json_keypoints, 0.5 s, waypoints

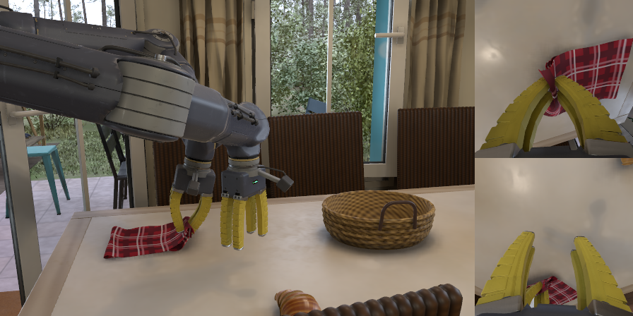R 625 -17 835, 0 -1 -100, -67 -74 1, 69. L 498 137 804, -22 0 -97, -97 -4 22, 2. Camera 503 -939 1225, 11 97 -22, 99 -12 -2
{"right": {"points": [625.2, -15.9, 954.9, 654.7, 16.2, 834.6, 595.1, -49.3, 835.1]}, "left": {"points": [524.8, 137.1, 920.5, 487.1, 136.1, 806.1, 508.7, 137.0, 801.1]}}

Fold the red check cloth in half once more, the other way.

{"right": {"points": [625.2, -15.8, 954.9, 654.5, 15.9, 834.6, 595.4, -49.0, 835.1]}, "left": {"points": [512.5, 136.9, 951.9, 475.0, 135.9, 837.4, 495.7, 136.8, 832.6]}}
